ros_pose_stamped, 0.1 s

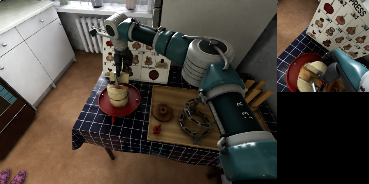R 611 108 176, -47 6 -88, 87 -12 -47, 32, tips 15 24 124, 24 71 125, 6 71 125, -10 42 56, -22 42 51. Base. Camera 132 2 597, 65 2 -76, 4 -100 0
pose: {position: {x: 0.6109, y: 0.1076, z: 0.1758}, orientation: {x: -0.732, y: -0.636, z: 0.160, w: 0.182}}
gripper: {position: 0.0323}
thumb: {thumb_x: 0.0155, thumb_y: 0.0239, thumb_z: 0.1239}
index: {index_x: 0.0237, index_y: 0.0710, index_z: 0.1252}
middle: {middle_x: 0.0062, middle_y: 0.0713, middle_z: 0.1250}
ring: {ring_x: -0.0104, ring_y: 0.0424, ring_z: 0.0559}
little: {little_x: -0.0217, little_y: 0.0416, little_z: 0.0510}
base: {forward: 0.0000, left: 0.0000, turn_left: 0.000}

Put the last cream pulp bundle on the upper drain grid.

pose: {position: {x: 0.6097, y: 0.1075, z: 0.1764}, orientation: {x: -0.732, y: -0.636, z: 0.160, w: 0.182}}
gripper: {position: 0.0177}
thumb: {thumb_x: 0.0170, thumb_y: 0.0427, thumb_z: 0.1192}
index: {index_x: 0.0226, index_y: 0.0621, index_z: 0.1234}
middle: {middle_x: 0.0059, middle_y: 0.0605, middle_z: 0.1216}
ring: {ring_x: -0.0106, ring_y: 0.0426, ring_z: 0.0555}
little: {little_x: -0.0213, little_y: 0.0416, little_z: 0.0510}
base: {forward: 0.0000, left: -0.0001, turn_left: 0.000}
